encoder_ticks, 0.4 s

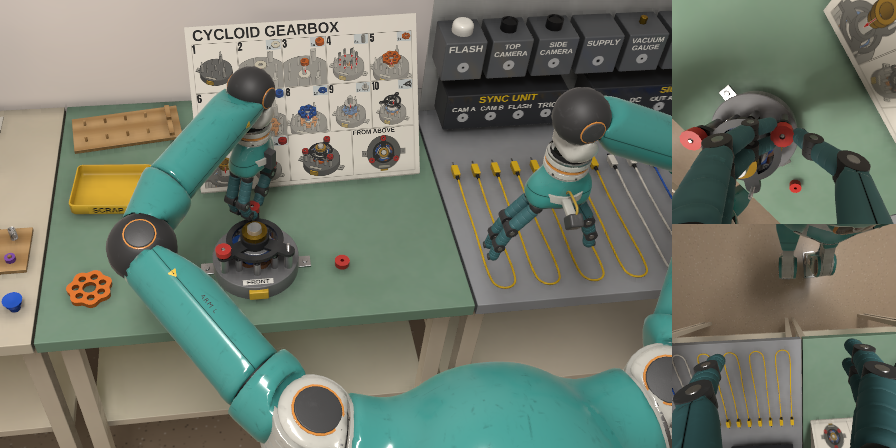R joints 139 66 -47 117 131 -115 7, 346 -136 205, 0 0 -100, 0 100 0, 126, tips 0 -75 146, 12 74 147, -12 74 147. L joints 131 73 -76 82 -77 104 2, 582 274 89, -3 3 -100, 79 -61 -4, 16, tips 0 17 145, 12 -16 146, -12 -16 146. Torso joints 280. Base. Camera -418 302 1081, 68 -12 -72, -13 -99 4
3627,2804,1510,3379,3538,737,2123,126,0,-75,146,12,74,147,-12,74,147,3537,2876,1183,2976,1175,3235,2069,16,0,17,145,12,-16,146,-12,-16,146,280,0,0,2048

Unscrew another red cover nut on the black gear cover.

3625,2805,1510,3381,3537,739,2122,126,0,-75,146,12,74,147,-12,74,147,3555,2887,1147,2969,1205,3210,2667,1,0,1,139,12,-3,142,-12,-4,141,281,0,0,2048
